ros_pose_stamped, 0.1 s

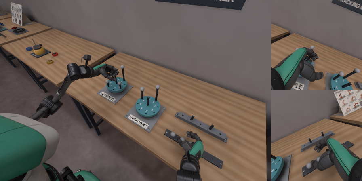R 609 -370 70, 52 62 -58, 77 -64 0, 38, tips 15 20 124, 24 73 126, 7 73 126, -10 41 66, -22 39 59. L 657 93 199, 42 -70 -58, -85 -52 1, 52, tips 15 -14 125, 21 -80 126, 4 -81 125, -12 -81 122, -27 -83 109. Base. Camera 273 -346 652, 56 43 -71, 59 -81 -3
right_pose: {position: {x: 0.6086, y: -0.3696, z: 0.0702}, orientation: {x: -0.805, y: -0.377, z: -0.415, w: 0.193}}
right_gripper: {position: 0.0382}
right_thumb: {thumb_x: 0.0148, thumb_y: 0.0202, thumb_z: 0.1245}
right_index: {index_x: 0.0240, index_y: 0.0734, index_z: 0.1255}
right_middle: {middle_x: 0.0066, middle_y: 0.0734, middle_z: 0.1258}
right_ring: {ring_x: -0.0101, ring_y: 0.0405, ring_z: 0.0661}
right_little: {little_x: -0.0218, little_y: 0.0392, little_z: 0.0592}
left_pose: {position: {x: 0.6572, y: 0.0934, z: 0.1992}, orientation: {x: 0.776, y: -0.434, z: 0.397, w: 0.226}}
left_gripper: {position: 0.0516}
left_thumb: {thumb_x: 0.0150, thumb_y: -0.0138, thumb_z: 0.1246}
left_index: {index_x: 0.0209, index_y: -0.0802, index_z: 0.1255}
left_middle: {middle_x: 0.0041, middle_y: -0.0806, middle_z: 0.1251}
left_ring: {ring_x: -0.0124, ring_y: -0.0808, ring_z: 0.1216}
left_little: {little_x: -0.0270, little_y: -0.0832, little_z: 0.1088}
base: {forward: 0.0000, left: 0.0000, turn_left: 0.000}

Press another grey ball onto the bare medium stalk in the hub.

right_pose: {position: {x: 0.5958, y: -0.4190, z: 0.0636}, orientation: {x: -0.805, y: -0.381, z: -0.411, w: 0.193}}
right_gripper: {position: 0.0386}
right_thumb: {thumb_x: 0.0149, thumb_y: 0.0193, thumb_z: 0.1245}
right_middle: {middle_x: 0.0065, middle_y: 0.0741, middle_z: 0.1258}
right_ring: {ring_x: -0.0101, ring_y: 0.0407, ring_z: 0.0655}
right_little: {little_x: -0.0216, little_y: 0.0393, little_z: 0.0596}
left_gripper: {position: 0.0517}
left_thumb: {thumb_x: 0.0151, thumb_y: -0.0135, thumb_z: 0.1246}
left_index: {index_x: 0.0209, index_y: -0.0801, index_z: 0.1260}
left_middle: {middle_x: 0.0041, middle_y: -0.0799, middle_z: 0.1258}
left_ring: {ring_x: -0.0124, ring_y: -0.0812, ring_z: 0.1216}
base: {forward: -0.0001, left: 0.0000, turn_left: 0.000}
